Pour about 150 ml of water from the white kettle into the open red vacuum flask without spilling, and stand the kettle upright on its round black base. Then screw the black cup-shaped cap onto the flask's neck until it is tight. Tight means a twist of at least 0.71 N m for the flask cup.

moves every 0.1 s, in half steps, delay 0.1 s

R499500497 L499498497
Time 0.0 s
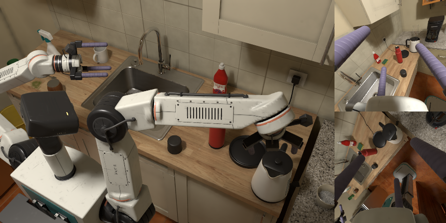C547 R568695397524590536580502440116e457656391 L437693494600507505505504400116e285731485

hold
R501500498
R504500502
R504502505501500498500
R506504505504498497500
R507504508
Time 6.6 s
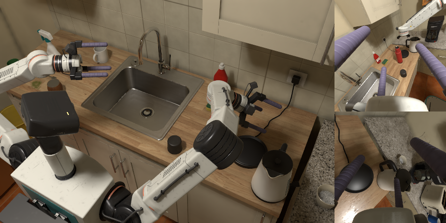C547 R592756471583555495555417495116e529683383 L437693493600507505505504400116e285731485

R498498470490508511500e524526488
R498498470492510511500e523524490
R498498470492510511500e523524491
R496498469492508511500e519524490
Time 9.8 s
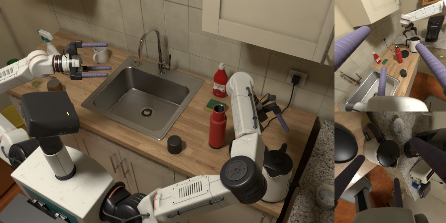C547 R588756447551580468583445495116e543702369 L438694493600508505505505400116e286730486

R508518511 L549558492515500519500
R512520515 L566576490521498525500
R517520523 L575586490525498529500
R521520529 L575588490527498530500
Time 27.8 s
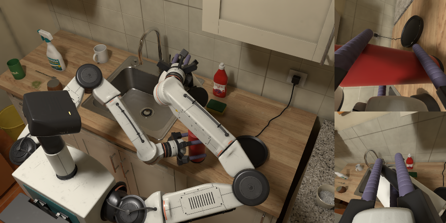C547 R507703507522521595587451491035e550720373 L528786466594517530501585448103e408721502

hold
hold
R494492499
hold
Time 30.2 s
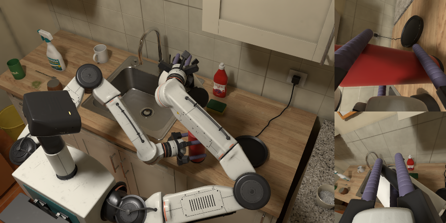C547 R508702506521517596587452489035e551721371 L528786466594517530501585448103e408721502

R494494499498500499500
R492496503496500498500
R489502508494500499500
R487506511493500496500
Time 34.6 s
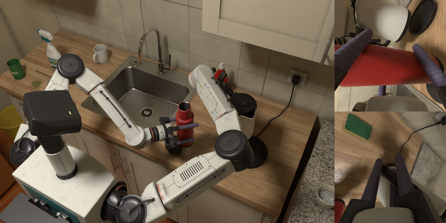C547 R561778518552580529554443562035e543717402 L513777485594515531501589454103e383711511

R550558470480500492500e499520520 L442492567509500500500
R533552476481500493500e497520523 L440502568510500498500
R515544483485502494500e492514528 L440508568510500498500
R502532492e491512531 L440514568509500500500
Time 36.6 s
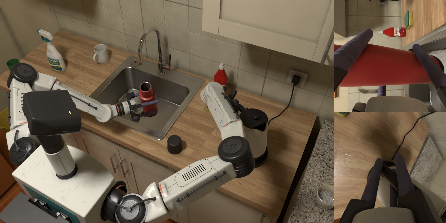C547 R572798513555581521552447567035e545724403 L473789534594508533501597474103e332728516

R499492493e491494513
Re490494515
Re492494516
Re491494518
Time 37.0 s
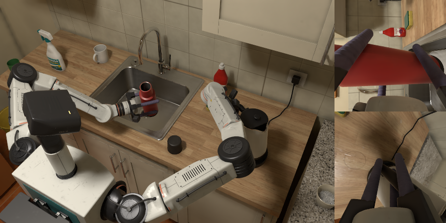C547 R572798512555581521552447567035e545724403 L473789534594508533501597474103e332728516

Re491494518
Re492494516
Re492494516
R498496495e490498515
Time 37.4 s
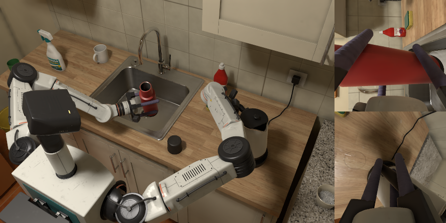C547 R572798513555581521552447567035e545724403 L473789534594508533501597474103e332728516

R499502493e491500513
R499508493491502495500e492502511
R499510493e491502518
R497508494e492502516
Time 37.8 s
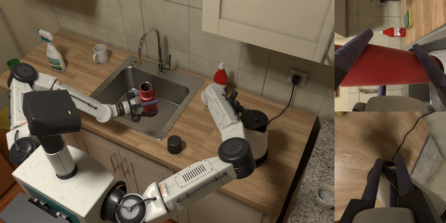C547 R572801512556580521552447567035e545726403 L473789534594508533501597474103e332728516

R496508495e492502516
R496506495e490498515
R496504495490500497500e491500513
R496500495e492500511
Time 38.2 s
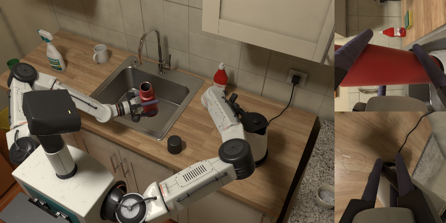C547 R573805512556580521552447567035e545728403 L473789534594508533501597474103e332728516

R496498495492502498500e492498511
R494498495e491496513
R494498495e491494513
Re494496511
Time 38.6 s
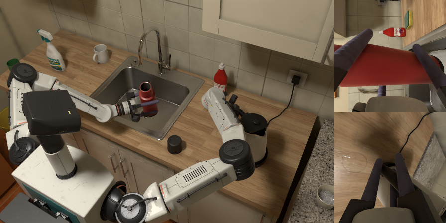C547 R572806512555581521552447567035e545728403 L473789534594508533501597474103e332728516

Re495496509
Re495498509 L497496496
Re496498507
Re496498507
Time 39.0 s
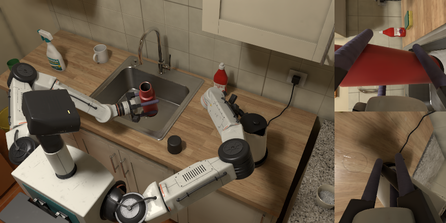C547 R572806512556580521552447567035e545728404 L473789534594508533501597474103e332728516

R496490495491500495500
hold
hold
hold
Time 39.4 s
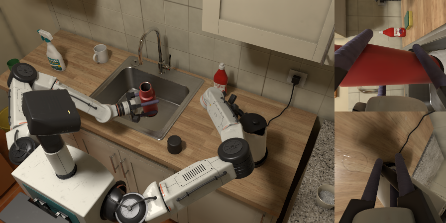C547 R572806512556580520552447567035e545728404 L473789534594508533501597474103e332728516

hold
hold
R495490497
hold
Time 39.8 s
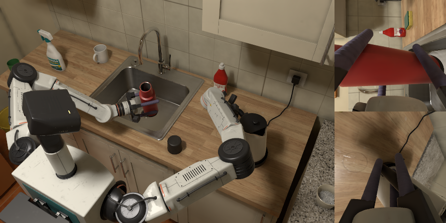C547 R572806512556580521552447567035e545728404 L473789534594508533501597474103e332728516

hold
hold
R498496495500500500525
hold
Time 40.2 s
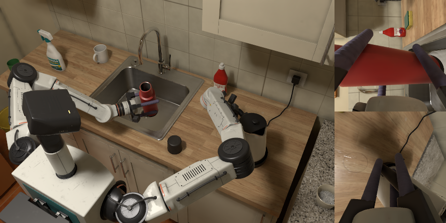C547 R572806513556580521552446567035e546728403 L473789534594508533501597474103e332728516

hold
hold
hold
R492492494499500502500
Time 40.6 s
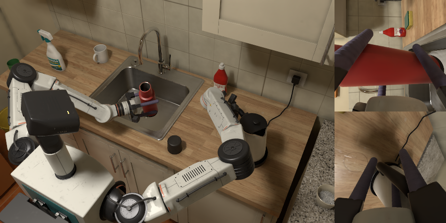C547 R572805512556580521552447567060e545728404 L473789534594507533501597474103e332728516

R482476486501500503500
R471454482
R458438480
R449432480
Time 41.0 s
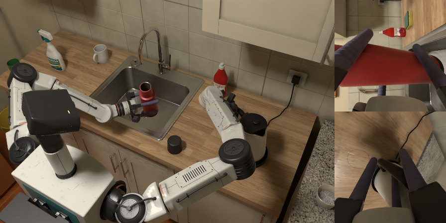C547 R567799510555581521552447567060e545723400 L473789534594507533501597474103e332728516

R447432481497498501500
R447442481494492503500
R442456481488482505500
R438474481480470508500
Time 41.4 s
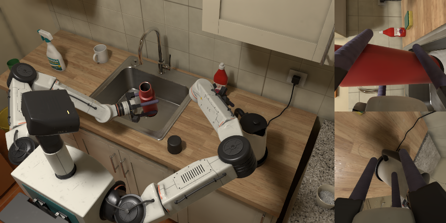C547 R556786506553582522549450571060e544715397 L473789534594507533501597474103e332728516

R433490481474460511500
R429502481470452514500e497496505
R423510480466444514506e496500512
R421514479467440516500
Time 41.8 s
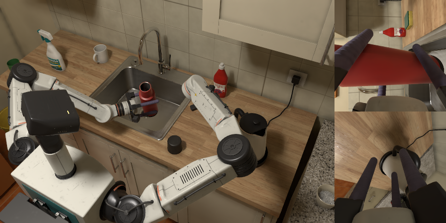C547 R541784502539590519525469592060e543712396 L473789534594507533501597474103e332728516

R416514479468436517523
R416514479472434519500
R416514479475434521523
R421516479478436520500
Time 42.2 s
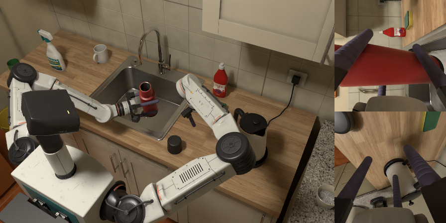C547 R523788498519597512479492598088e543712398 L473789534594507533501597474103e332728516

R425518479483442520509
R429524481485450519500
R433530481488460514500
R437542483493474510500
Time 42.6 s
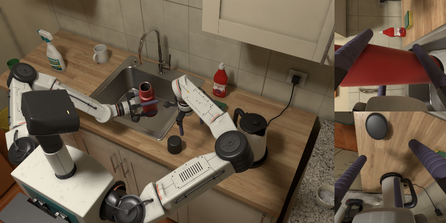C547 R506793494503600503441499581108e542714402 L473789534594507533501597474103e332728516

R442552486497486505500
R451552486498494504500
R464540488
R481524493
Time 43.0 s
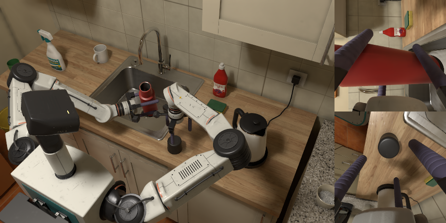C547 R495804491499600500434499575108e541719406 L473789534594507533501597474103e332728516

R493508496
hold
hold
hold
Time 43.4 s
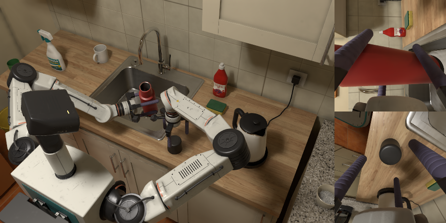C547 R493806491499600500434499575108e542719407 L473789534594507533501597474103e332728516

hold
hold
R501498498
hold
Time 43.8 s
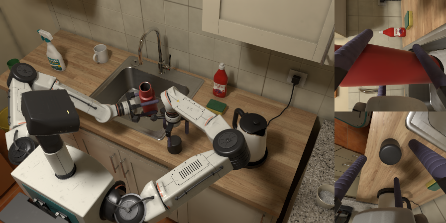C547 R493806491499600500434499575108e542719407 L473789534594507533501597474103e332728516

R501498498
hold
hold
R499512497
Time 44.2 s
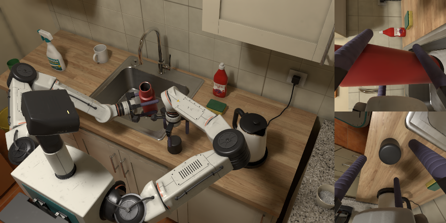C547 R493806491499600500434499575108e542719407 L473789534594507533501597474103e332728516

R497528496499500497500e501522512
R497540496e499524515
R499548497e498524517
R499550497e502530513
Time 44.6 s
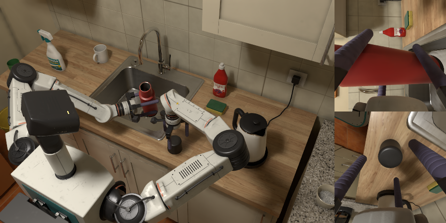C547 R493813491500600500434500575108e542724409 L473789534594507533501597474103e332728516

R497550496
R499542497
R499532497
R499516497
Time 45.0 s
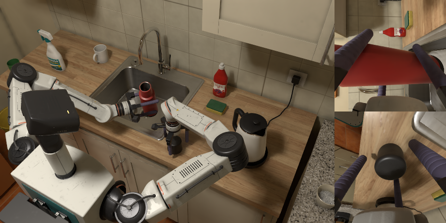C547 R493824491500600500434500575108e542729411 L473789534594507533501597474103e332728516

hold
hold
R499496497501500498460
R501498498501500498460
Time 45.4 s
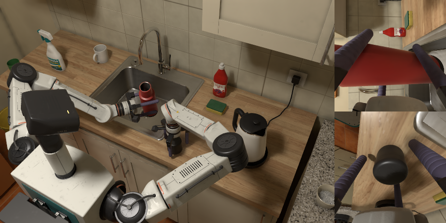C547 R493825491500600500434500575108e542729411 L473789534594507533501597474103e332728516

R499498497500500500460
R499498497500500500460
R499498497500500500490
R499498497500500500490
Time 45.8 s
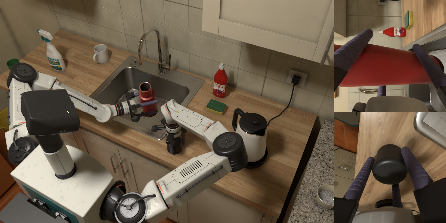C547 R493825491501600500434500575071e542729411 L473789534594507533501597474103e332728516

R499498497500500500490
hold
hold
hold
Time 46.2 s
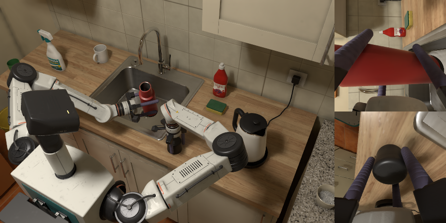C547 R493825491501600500434500575071e542729411 L473789534594507533501597474103e332728516

hold
R498476499502498501500
R496450500504494500500
R492422503505490498500
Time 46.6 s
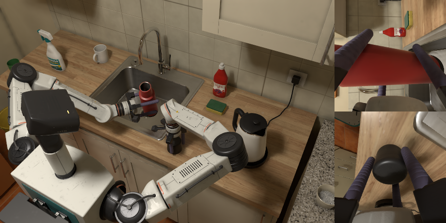C547 R493822491500600501433499574071e542726410 L473789534594507533501597474103e332728516

R491402504506488497500
R488390505508488497500
R488388505507488499500
R490388506505486498500
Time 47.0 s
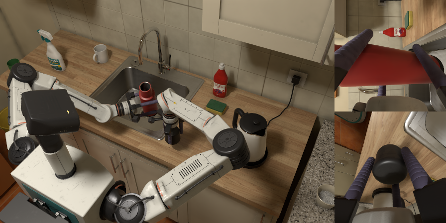C547 R491800492502600507426496568071e541715405 L473789534594507533502597474103e332728516

R490388506508486497500
R487386507508486497500
R488386505507486499500e485462490
R488388505507488499500e484464492
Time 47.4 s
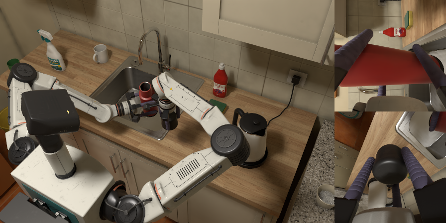C547 R488775494502599513419494559071e538705401 L473789534594507533501597474103e332728516

R487390507508488497500e480462494
R481398515508486497500
R475410523508486497500
R463428537508486497500
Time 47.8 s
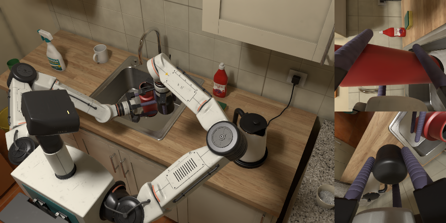C547 R485752497501598519414491550071e533696401 L473789534594507533501597474103e332728516

R450444548508486497500
R438462562510484498500
R431478572511484497500
R437494569510488498500
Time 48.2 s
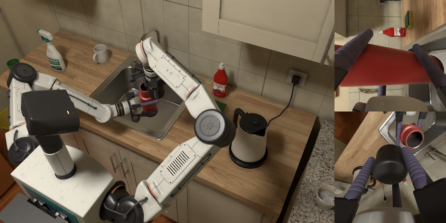C547 R473742510501597525408491539071e522692413 L473789534594507533501597474103e332728516

R447504558509490500500
R470520536
R492528516503498499500
R503520504
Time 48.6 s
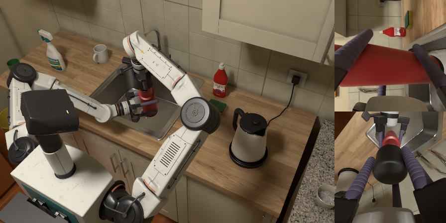C547 R463744521500596529406490533071e517693421 L472789534594507533502597474103e332728516

hold
R500498496502500501500
hold
hold
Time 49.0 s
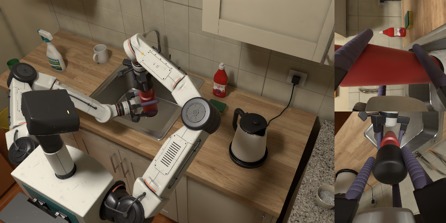C547 R463746522500596529406490533071e518694421 L473789534594507533502597474103e332728516

hold
hold
R503498495
R504498493
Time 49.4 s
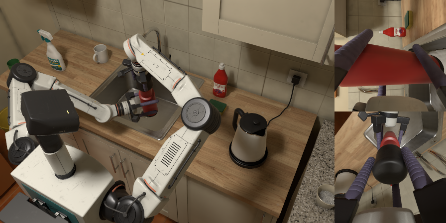C547 R463746522500596529406490533071e518694421 L473789534594507533502597474103e332728516

hold
hold
hold
R497512501
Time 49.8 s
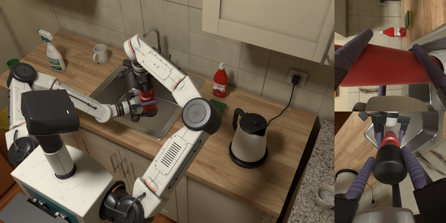C547 R464746522500596529406490533071e518694421 L473789534594507533501597474103e332728516

R495528504501500498500
R497538505
R498538508
R500538509502500501500
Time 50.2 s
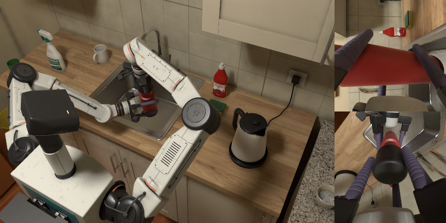C547 R463753523501596529406490533071e518697423 L473789534594507533501597474103e332728516

R501536507
R500532504
R500526504
R500522504
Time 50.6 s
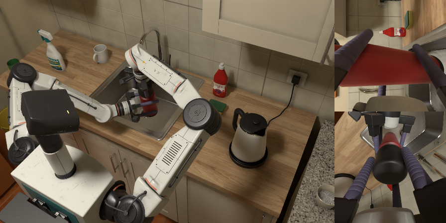C547 R463761526500595530406490533071e519701426 L473789534594507533501597474103e332728516

R501516503
R501506498
hold
hold
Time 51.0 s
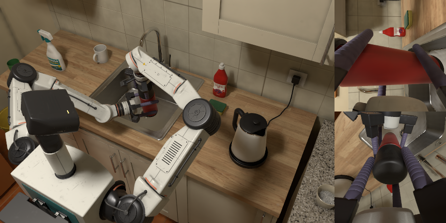C547 R463764527500595530406490533071e519702426 L473789534594507533501597475103e332728516

R500502496501532512500e506522510
R502502496501564521500
R501504498500576525500
R501502498501576523500
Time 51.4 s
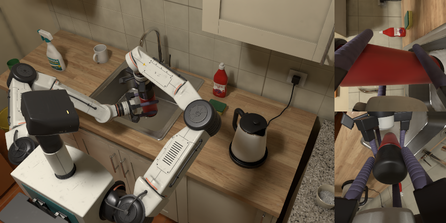C547 R463764527500596530422482560071e520704427 L473789534594507533501597475103e332728516

R500502496501576523500
R500504496502578526500
R500504496502580526500
R501502498500580525500e504522509
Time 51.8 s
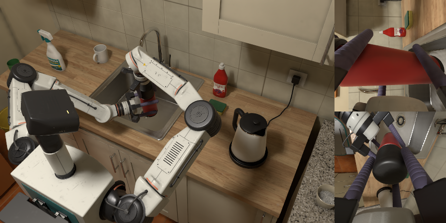C547 R463764527500596530472472592071e520706428 L473789534594507533501597475103e332728516

R499502497500578525500
R499504497502580526500
R499504497503580524500
R499502497503578524500
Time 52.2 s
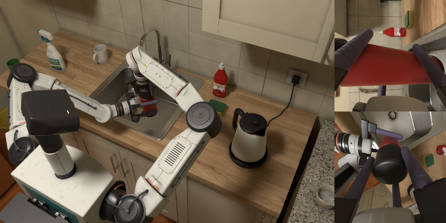C547 R463764527500596529535472590071e521709429 L473789534594507533502597475103e332728516

R501502498502580526500
R501504498502580526500e510538512
R501504498503580524500e512562520
R501504498503580524500e510562519
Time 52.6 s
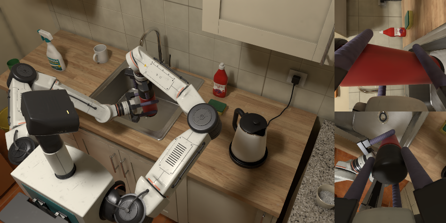C547 R463764527500596529583484553071e523715431 L473789534594507533502597475103e332728516

R501504498502580526500
R501504498502580526500
R499502497503580524500
R501502498503580524500
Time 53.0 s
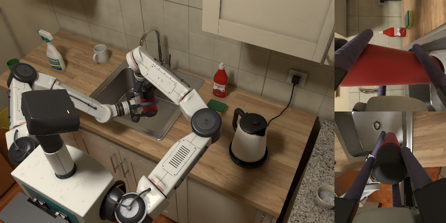C547 R463764527500596529600502496071e523721432 L473789534594507533502597475103e332728516

R501504498503582524500
R501504498502584526500
R501504498502584526500
R501504498502582526500e499534511
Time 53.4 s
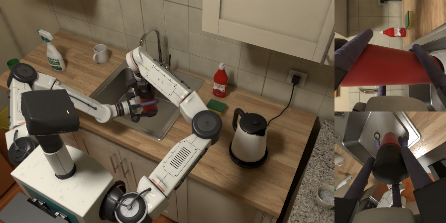C547 R463764527500596529577519439071e524726434 L473789534594507533502597475103e332728516

R501502498500582525500
R501504498500584525500
R501504498503584524500
R502504496502584526500
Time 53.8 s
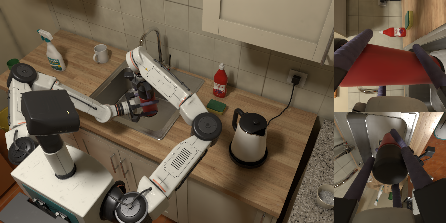C547 R463764527500596529522529407071e523731435 L473789534594507533502597475103e332729516

R504502497502586526500
R501504498502586526500
R501504498500586525500e491538513
R501504498500582525500
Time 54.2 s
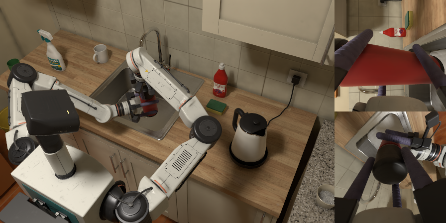C547 R463764527500596530456527414071e522737437 L473789534594507533502597475103e332729516

R501504498501552516500
R502504496502518505500
hold
R502502496
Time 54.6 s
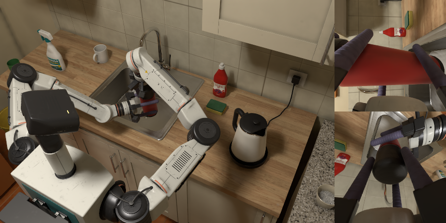C547 R463764527500595530430521432071e522740438 L473789534594507533502597475103e332728516

R502502496500500500514
hold
hold
R502504496501502498500
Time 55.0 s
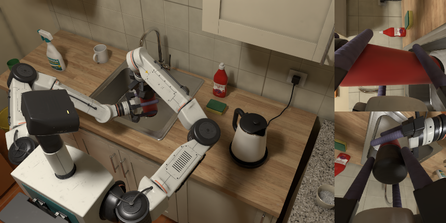C547 R463765527500596529430521432082e522740438 L473789534594507533502597474103e332728516

R502498496502494496500
R500496496501462489500
R500496496499430479500
R500496496500418473500
